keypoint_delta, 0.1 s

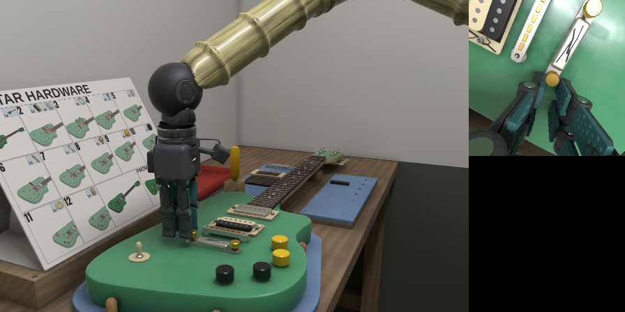R -94 302 729, 0 100 0, -23 0 -97, 16. Base. Camera 379, 0 24 97, 100 0 0

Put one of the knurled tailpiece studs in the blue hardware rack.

R501487502499500494501500503
